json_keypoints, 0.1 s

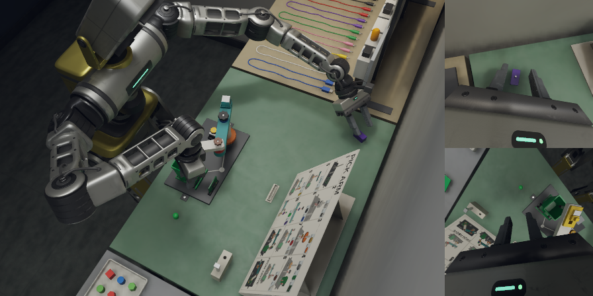R 338 -158 224, -9 -12 -99, -84 54 1, 30. L 692 322 64, 64 -30 -71, -43 -90 0, 45. Base. Camera 739 -546 1231, -31 43 -85, 88 48 -7
{"right": {"points": [348.8, -143.1, 342.9, 358.6, -171.6, 224.1, 316.7, -144.5, 224.6]}, "left": {"points": [615.4, 357.9, 149.5, 678.0, 292.5, 64.3, 705.7, 351.2, 64.4]}, "base": [0.0, 0.0, 0.000]}

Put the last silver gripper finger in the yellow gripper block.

{"right": {"points": [387.0, -181.7, 331.6, 405.8, -204.8, 212.3, 356.5, -183.1, 212.5]}, "left": {"points": [615.5, 357.9, 149.5, 678.1, 292.5, 64.3, 705.8, 351.2, 64.4]}}
